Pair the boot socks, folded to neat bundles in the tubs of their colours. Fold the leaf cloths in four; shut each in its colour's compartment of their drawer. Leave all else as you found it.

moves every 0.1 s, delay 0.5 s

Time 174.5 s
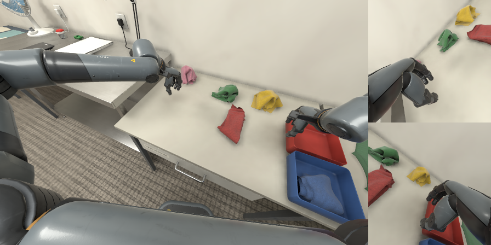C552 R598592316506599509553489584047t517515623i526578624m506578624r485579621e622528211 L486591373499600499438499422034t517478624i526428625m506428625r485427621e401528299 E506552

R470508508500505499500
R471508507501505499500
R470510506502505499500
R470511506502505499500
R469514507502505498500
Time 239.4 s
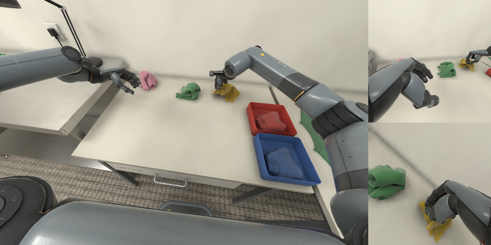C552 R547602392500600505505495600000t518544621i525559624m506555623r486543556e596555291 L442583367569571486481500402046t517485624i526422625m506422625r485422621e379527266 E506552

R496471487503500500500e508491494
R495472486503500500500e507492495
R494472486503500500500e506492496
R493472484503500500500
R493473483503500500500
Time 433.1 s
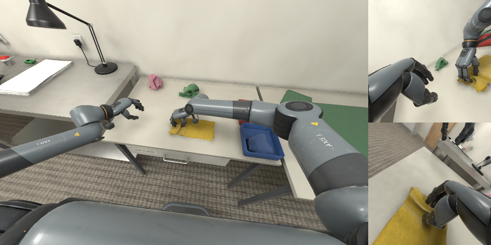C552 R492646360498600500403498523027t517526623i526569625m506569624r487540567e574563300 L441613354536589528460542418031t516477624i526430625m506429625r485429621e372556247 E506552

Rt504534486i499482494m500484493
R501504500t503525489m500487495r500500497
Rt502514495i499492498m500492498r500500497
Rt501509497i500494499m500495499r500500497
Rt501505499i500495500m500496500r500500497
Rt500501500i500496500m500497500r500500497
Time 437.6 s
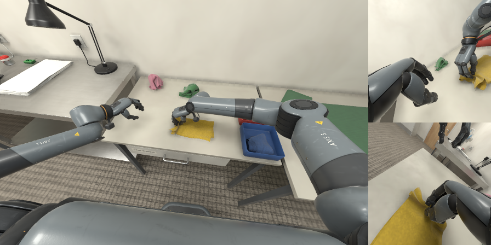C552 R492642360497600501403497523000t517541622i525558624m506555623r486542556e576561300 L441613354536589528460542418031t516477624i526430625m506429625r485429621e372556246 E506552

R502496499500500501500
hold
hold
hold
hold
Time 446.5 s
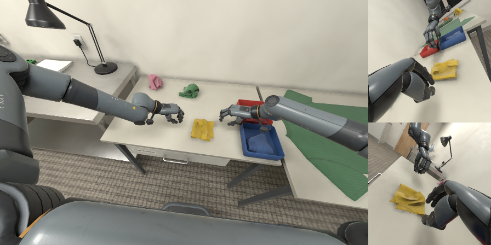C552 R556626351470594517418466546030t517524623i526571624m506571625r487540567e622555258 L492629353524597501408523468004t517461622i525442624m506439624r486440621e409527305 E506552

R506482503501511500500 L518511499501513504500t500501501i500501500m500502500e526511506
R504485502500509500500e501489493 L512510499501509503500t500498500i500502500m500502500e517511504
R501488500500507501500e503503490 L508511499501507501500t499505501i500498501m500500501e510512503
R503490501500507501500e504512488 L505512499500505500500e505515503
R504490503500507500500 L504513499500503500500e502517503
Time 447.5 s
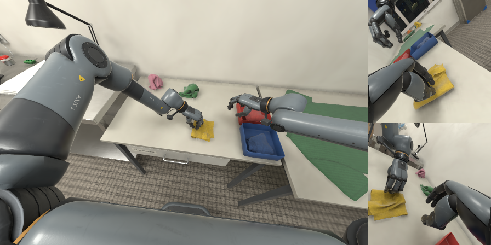C552 R562608353479594527443466575030t517524623i526571624m506571625r487540567e625538250 L515640352510600498402510516005t517463623i524442624m506442625r486442621e442532316 E506552

hold
hold
L501501500
L502504499
L503507499
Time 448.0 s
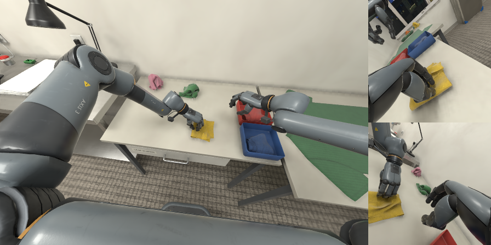C552 R563606354481594529447465578030t517524623i526571624m506571625r487540567e626541248 L516643352510600498402510518006t517465623i524442625m506442625r486442621e442536317 E506552

L502507500
L500506500t500500501
L500503500
L500499500
hold
L500501500t500501500
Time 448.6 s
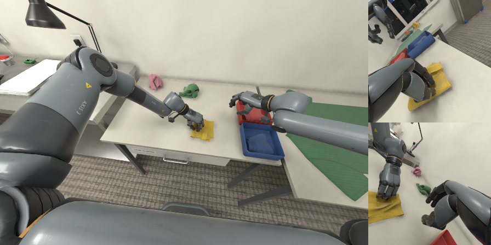C552 R563606354481594529447465578030t517524623i526571624m506571625r487540567e626541248 L516645351510600498402510518006t517464623i524442625m506442625r486442621e443538317 E506552

Lt500502500
hold
hold
Lt500504500i500499500m500498499r500499500
L502500500t500508500i500496500m500495499r500495500
L504500499t500505501i500498500m500498500r500498500
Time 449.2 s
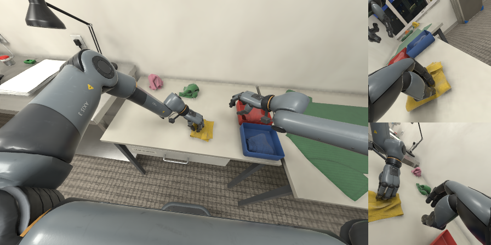C552 R563606354481594529447465578030t517524623i526571624m506571625r487540567e626541248 L517646351510600498402510518005t517463624i524442625m506442625r486442621e443539317 E506552

L505500499t500510500i501494500m500494500r499494500
L505501499t500507500i500497500m500498500r500498500
L505500499t500512500i501493500m500493500r499493500
L505500499t500507500i500497500m500497500r500497500
L506500499t501511500i501493500m500493500r499493500
L505500499t501507500i500497500m500497500r500497500
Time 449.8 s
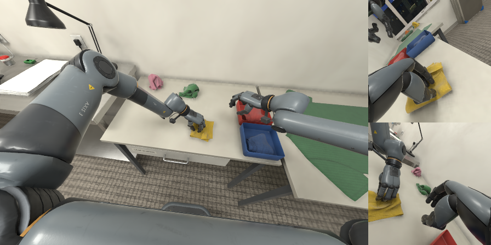C552 R563606354481594529447465578030t517524623i526571624m506571625r487540567e626541248 L518646351510600498402510518013t517469624i525439625m506439624r486439621e443539317 E506552

L505500499t501510500i501493500m500493500r499493500
L505500499t500506500i500496500m500496500r500497500
L506500499t500510499i501492500m500492500r499492500
L506500499t500505500i500496500m500496500r500496500
L505500499t500508499i501492500m500492500r499492500
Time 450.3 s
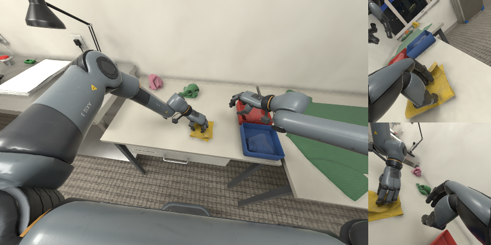C552 R563606354481594529447465578030t517524623i526571624m506571625r487540567e626541248 L521645351509600498402510518034t517481623i526431624m506431624r485431621e445539317 E506552

L505500499t500506500
L506500499t501510500i501490500m500490500r499490500
L506500499t501506500i500495500m500495500r500495500
L505500499t501509500i501491500m500492500r499492500
L505500499t500505500i500496500m500496500r500496500
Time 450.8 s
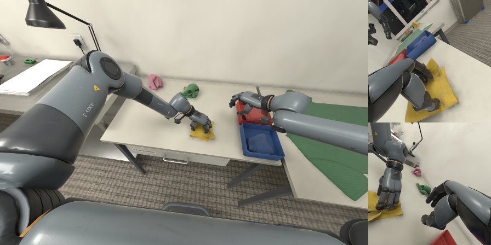C552 R563606354481594529447465578030t517524623i526571624m506571625r487540567e626541248 L524645350509600498402510518053t517492623i526423625m506422624r485423621e447539317 E506552

L505500499t500508499i501492500m500492500r499492500
L505500499t500512498i501489500m500489500r499489500
L504500499t501516495i501489500m500484500r499488500
L502501500i501493500
Lt500502499i501494499r499493500
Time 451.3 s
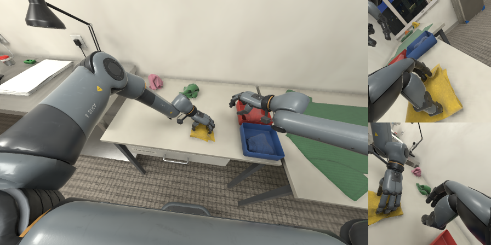C552 R563606354481594529447465578030t517524623i526571624m506571625r487540567e626541248 L526645350509600498402510518076t517503623i527411625m506411625r484411621e449540317 E506552

L500501500t499494503
Lt499492503
Lt499493503
Lt500494502
hold
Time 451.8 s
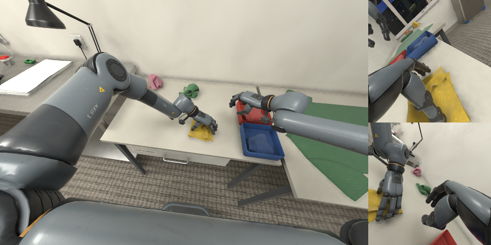C552 R563606354481594529447465578030t517524623i526571624m506571625r487540567e626541248 L528645349510600498402510518096t518520618i529397624m506394625r482397621e450540317 E506552

hold
Lt500497501
hold
Lt500497501
hold
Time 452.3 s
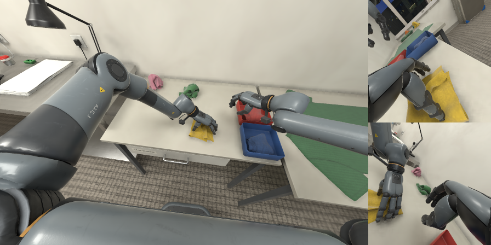C552 R563606354481594529447465578030t517524623i526571624m506571625r487540567e626541248 L528645349509600498402509518096t517512622i529394623m506393625r482393621e450540317 E506552

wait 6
Lt501498500
hold
Lt501499500
hold
hold
Lt500498500
hold
hold
Lt501498500
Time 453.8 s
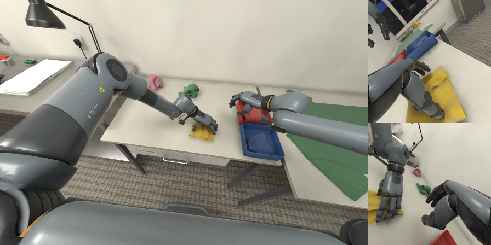C552 R563606354481594529447465578030t517524623i526571624m506571625r487540567e626541248 L529645349509600498402509518096t517511622i529394623m506393625r482393621e450540317 E506552

Lt501498500
hold
hold
hold
hold
hold
Lt500499500
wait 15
Lt499500500
hold
L500500500t499495502i500505502m500505500r500505500
L498499501500500498500t500496501i500503501m500503500r500503500
L496498501500500496500t500494503i499506501r500501500
R500500500 L494497501499501493500t500498501m500505500r500504500
L492497501498501492500t500494501i500499500m500501500r501506500
L491499502498500493500t500483501i500502501m500504501
L492501502499500495500t500499499i500498498m500504500r500501500
L493501501499500496500t500499499i500505499m500510500r500505500
L494502500499500496500t500499499i499506498m500511499r501511500
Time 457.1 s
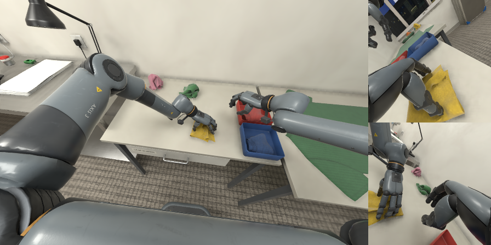C552 R563606354481594529447465578030t517524623i526571624m506571625r487540567e625541248 L528645349513599498403513518090t517505624i528402626m506396625r482396621e448541317 E506552

L493502501499500497500t500497500i499509500m500512500r501511500
L493502501499500497500t500494500i499511500m500511500r501511500
L493503501t500491500i499512500m500511500r501511500
L493503501500500499500t500496500i499510500m500506500r501511500
L494504501t500493500i499510500m500505500r501506500
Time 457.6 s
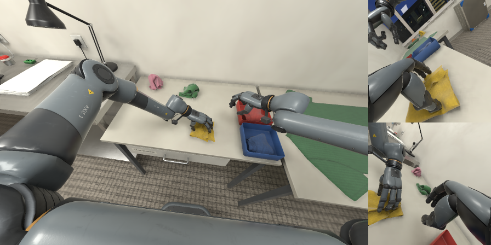C552 R563606354481594529447465578030t517524623i526571624m506571625r487540567e626541248 L524644350523597496405524518074t517496624i528406625m506406625r483404621e441544317 E506552

L494504500500500501500t500496500i499505500m500507500r500505500
L495504500500500503500t500493500i499506500m500505500r500506500
L497504500501500504500t500498500i500505500m500505500
L499504500501500506500t500498500m500505500r500505500
L501504500501500508500t500497500i500504499m500502500r500505500
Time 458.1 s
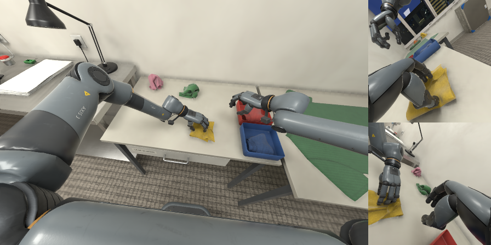C552 R563606354481594529447465578030t517524623i526571624m506571625r487540567e626541248 L521644351526596495405527518046t517484624i526422625m506421625r485423621e437546317 E506552

L502503500501500507500t502483496i499512497m500505498r501506500e509495501
L501503499501500505500t503472490i499518494m500508497r500505500
L500502500501500503500t502477492i499514496r500504500
L500500500t501493498i500505499m500504500r500504500
Lt500505503i500500501r500504500
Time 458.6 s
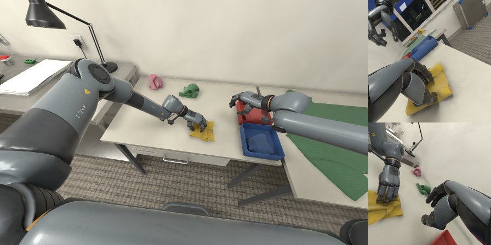C552 R563606354481594529447465578030t517524623i526571624m506571625r487540567e626541248 L519645351519598497404519518029t517475623i526431625m506429625r485430621e438544317 E506552

Lt500508504i500499502m500500502r500504500
Lt499508503r500504500
Lt499506503i500499501r500504500
Lt499505502m500501500
hold
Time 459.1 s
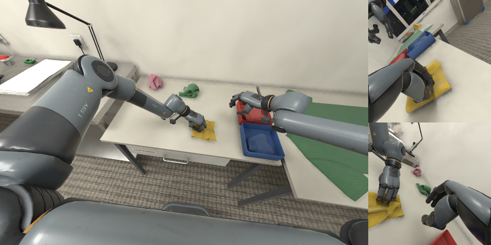C552 R563606354481594529447465578030t517524623i526571624m506571625r487540567e626541248 L519646351512599498403512518000t518455618i524444622m506437622r486437621e441542317 E506552

Lt500503501i500499501r500501500
L500500500499499500500
L500500501499495499500t500504501i500497501m500499501r500498500
L501500501500491498500t500505501i500496500m500498501r499494500
L501501500500490497500t499505501i501495500r499492500
L501501500500490497500t499503501i500498500m500501500r500496500
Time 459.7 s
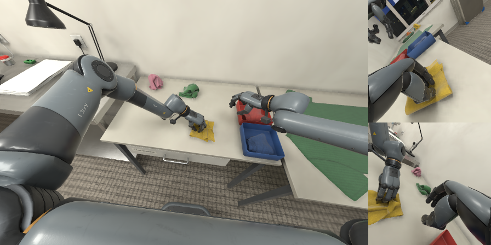C552 R563606354481594529447465578030t517524623i526571624m506571625r487540567e626541248 L519646351512599498403512518008t517464622i524443624m506438624r487443621e441542317 E506552

L501501501499489497500
L501502501499490497500t500502501
L500502500500494498500
hold
L500502500
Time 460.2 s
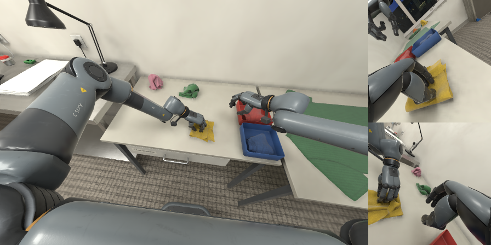C552 R563606354481594529447465578030t517524623i526571624m506571625r487540567e626541248 L519646352516599499401516506014t517467623i525437624m506436625r486437621e437543317 E506552

hold
Lt500502501
Lt500503501
hold
hold
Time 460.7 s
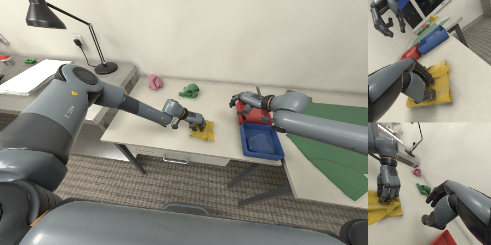C552 R563606354481594529447465578030t517524623i526571624m506571625r487540567e626541248 L520646352519598501402519494014t517468624i525438625m506438625r486437621e430546315 E506552

hold
L501502500500500501500t501507500i500496500m500496500r500496500
L503502500500500503500t501508500
L505502500499499504500
L506502500499499504500t500510500i500495500m500495500r500496500
L506501500500499505500t500509500
L505501501500499505500t500512499i501494500m500493500r499493500
L505501501500499504500t500509500i500497500m500496500r500496500
L504501501500499502500t500511500i501493500m500493500r499493500
L504500501500498501500m500496500
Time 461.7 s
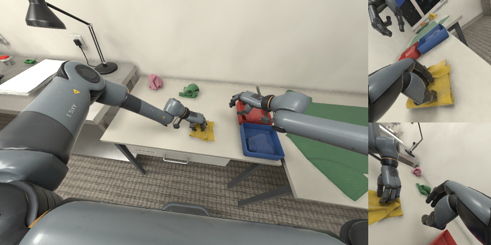C552 R563606354481594529447465578030t517524623i526571624m506571625r487540567e626541248 L521646352515599501401515493022t517472623i525434625m506434625r486434621e433545316 E506552

L504500501t501511500i501490500m500493500r499493500
L504500501500498500500t501507500i500495500m500496500
L505501501500498501500t500510499i501493500m500493500r499493500
L505501501500498501500t500506499i500496500
L504500501500498500500t500509499i501492500m500491500r499493500
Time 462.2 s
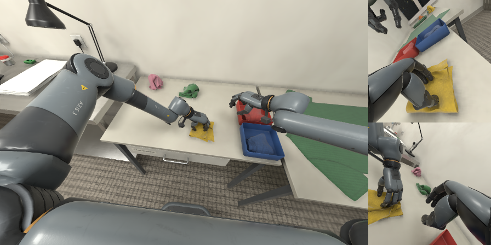C552 R563606354481594529447465578030t517524623i526571624m506571625r487540567e625541248 L523646352508600501401508491041t517485623i526427625m506426625r485426621e439541317 E506552

L504500501500498500500i501493500m500492500r499494500
L504500501500497500500t500508500i501492500m500489500r499493500
L504500502500497500500t500506500m500490499r499494500
L504501502500497500500t500506500i501494500m500489499r499493500
L504500502t500505500m500495500
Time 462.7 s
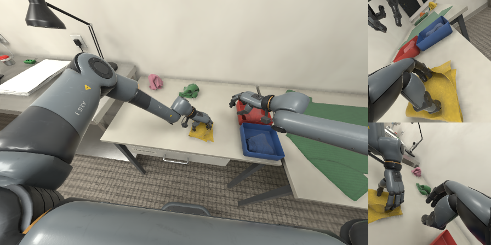C552 R563606354481594529447465578030t517524623i526571624m506571625r487540567e626541248 L526646353506600501401506488063t517496622i527417625m506418625r484417621e442541317 E506552

L504500501500498500500t500506500i501494500m500497501r499494499
L504500502500497499500
L504501502500497499500t500505498i501494500m500496500r499493500
L503501502i500497500
L504501502500498500500t500505498i501495499m500494500r500494500
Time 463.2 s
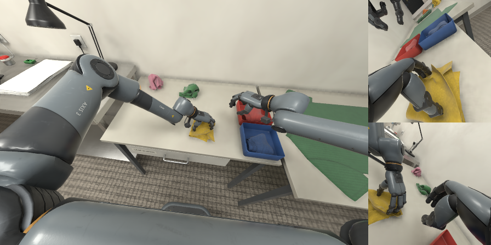C552 R563606354481594529447465578030t517524623i526571624m506571625r487540567e626541248 L528646354506600501402506483085t517506622i528407625m506403624r483407622e443542317 E506552

L503500502t501503499r500496500
L502500501501499499500t501500500m500497500
Lt501498501
Lt500497502
L500500500500500500500t500496502
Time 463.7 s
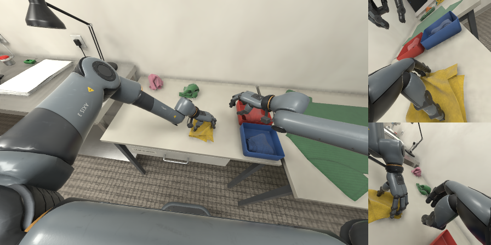C552 R563606354481594529447465578030t517524623i526571624m506571625r487540567e626541248 L530646355507600501403507479096t517514621i529397625m506397625r482397621e443543317 E506552

hold
Lt500497501
L499498500r500501500
L498494499500501498500t499497501
L497492498501502496500t499499500r500503500
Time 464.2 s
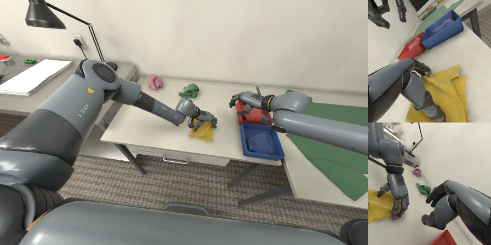C552 R563606354481594529447465578030t517524623i526571624m506571625r487540567e626541248 L531646355507600502403508477096t517515621i529394624m506393625r482393621e443544317 E506552

L496494497501504497500t500491503i500505502m500503501r500505500
L496496498500505499500t500475505i499516504m500510501r501506500
L497498497499507500500t500498501i500501500m500501500r500501500
L498499497500508501500t500502499i500501499m500503499r500503500
L497499497500508501500t500505499i500497499m500499499r500504500
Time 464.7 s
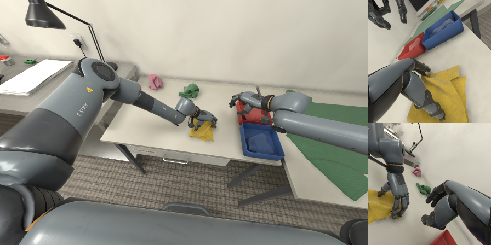C552 R563606354481594529447465578030t517524623i526571624m506571625r487540567e626541248 L531645355508600502403508477096t517512622i529394624m506393625r482394621e442543317 E506552

L497499498500507501500t500490502i500505502m500504500
L497500498499507502500t500502499i500503500m500503500
L498500497499507502500t500503498i500502499m500505500r500503500
L499502498500506502500t500504498m500505500r500503500
L500505498500505503500t500499499i500502499m500504500r500503500
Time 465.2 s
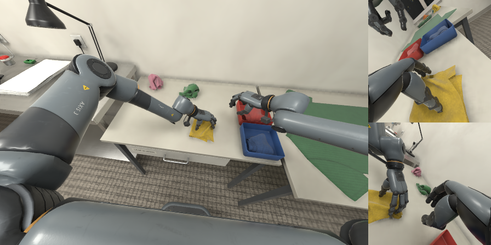C552 R563606354481594529447465578030t517524623i526571624m506571625r487540567e626541248 L529643354510599501401510488087t517503625i528401625m506398625r483399621e441541317 E506552

L500507498500503503500t500494501i500503501r500505500
L500507499500502502500t500484501i499509501m500505500r500505500
Lt500501500i500501500m500501500r500501500
Lt500498500i500502500m500501500r500502500
Lt500493500i500505500m500503500r500504500
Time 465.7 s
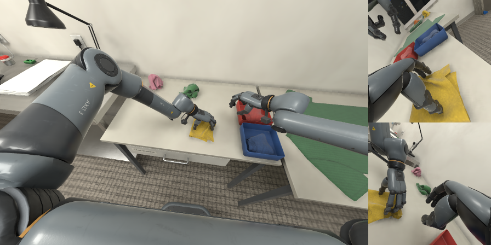C552 R563606354481594529447465578030t517524623i526571624m506571625r487540567e626541248 L528643352507600500400507501082t517503624i528404625m506404625r483405621e446538317 E506552

Lt500493500i500504500m500503500
Lt500498500i500502500m500502500
Lt500501499i500500499m500502500r500504500
Lt500502499
hold
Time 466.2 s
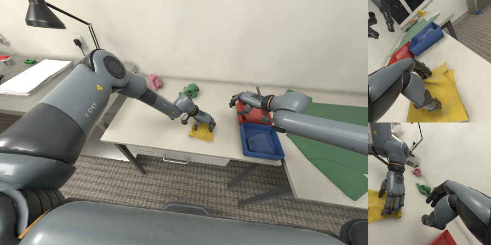C552 R563606354481594529447465578030t517524623i526571624m506571625r487540567e626541248 L528646352504600499400504504071t517496625i528409625m506408625r483409621e450538317 E506552

Li500501500m500503500r500504500
L499501500i500502500
L499502500
L500503500t500499500m500502500r500502500
hold
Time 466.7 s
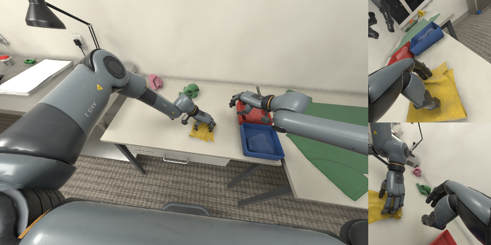C552 R563606354481594529447465578030t517524623i526571624m506571625r487540567e626541248 L528646352504600499400504504062t517491624i527414625m506412625r484416621e450538317 E506552

hold
Li500501500r500501500
hold
Lm500501500r500501500
hold
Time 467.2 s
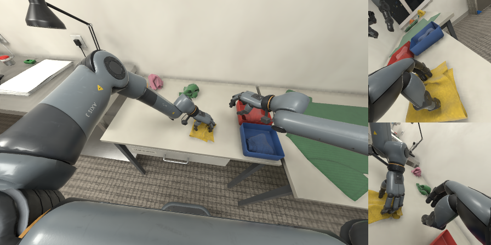C552 R563606354481594529447465578030t517524623i526571624m506571625r487540567e626541248 L528646352504600499400504504060t517492624i527415625m506415625r484420621e450539317 E506552

hold
L500502500500501500500r500501500
L500501499500503500500
L500501498500505499500
L499501497500508499500
L499501497500510500500
L499502496500511500500
L499501496500511500500t500499500i500501500
L499501497499511500500
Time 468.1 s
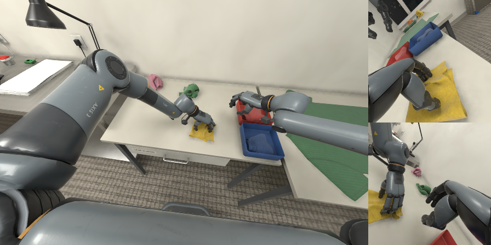C552 R563606354481594529447465578030t517524623i526571624m506571625r487540567e626541248 L528646352504600500400504507059t517492624i527416625m506416625r485422621e451539317 E506552

L499501497499511500500
L499501497500510499500m500501500
L499501497500509499500
L499501497500507500500
L499501498499505500500r500501500
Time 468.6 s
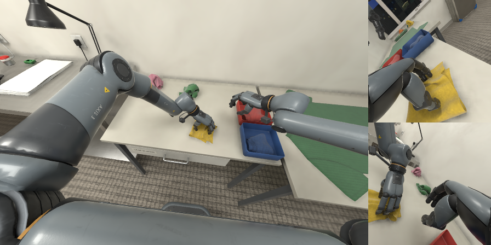C552 R563606354481594529447465578030t517524623i526571624m506571625r487540567e626541248 L527646350503600499403504525059t516491624i527417625m506416625r485422621e454539317 E506552

hold
L500501500
hold
hold
L500494500500498499500
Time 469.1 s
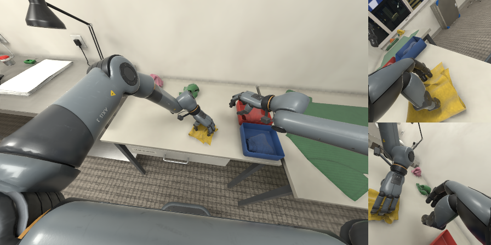C552 R563606354481594529447465578030t517524623i526571624m506571625r487540567e626541248 L527646348503600499409504540058t516491624i527417625m506417625r485422621e457541316 E506552

L499487500500495498500r500498500e483493502
L496480501500490497500t501500500i500498500m500499500r499494500e472491503
L493477502499487496500i500499500r499494500e467488501
L489476503499485495500r500495500e464487499
L484479504499483495500t500499500i500501500m500501500r500499500
L479481505499482495500t500494500i500503500m500502500
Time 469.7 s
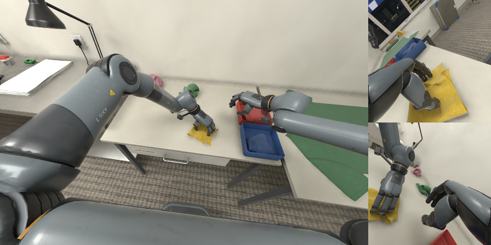C552 R563606354481594529447465578030t517524623i526571624m506571625r487540567e625541248 L527644348504600498408505540058t516491624i527417625m506417625r485423621e456540316 E506552

L475483506499482495500t500497500r500502500
L472484507500482495500t500493500i500504500m500502500
L472485507500482495500t500499500i500502500m500502500r500502500
L472486507499483495500t500495500i500503500r500502500
L472487506499483495500t499500500i500501500m500503500r500503500
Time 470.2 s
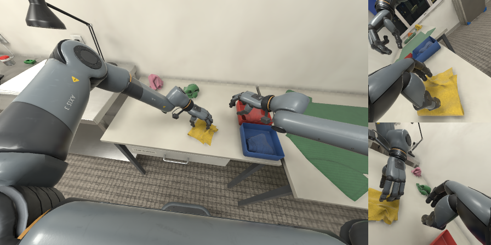C552 R563606354481594529447465578030t517524623i526571624m506571625r487540567e626541248 L521633350512599499402512514058t517490624i527416625m506416625r484416621e438534316 E506552

L472488507499483494500t500497500i500502500m500501500
L471489507499483494500t499500500m500503500r500503500
L469490508500483494500t500497500i500502500m500501500
L468490509500483495500t500499500i500502500m500502500r500502500
L469492508499485495500t500497500i500502500
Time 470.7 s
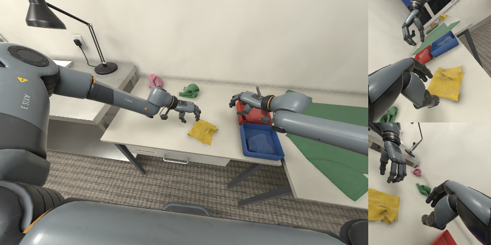C552 R563606354481594529447465578030t517524623i526571624m506571625r487540567e626541248 L507625354521598504404521481048t517484624i526421625m506419625r484419621e415533309 E506552

L473493507499487495500t501492499i500505500m500503500r500502500
L478495505500489497500t500501500i500501500m500502500
L483497504500492498500
L491499502
Lt500502500
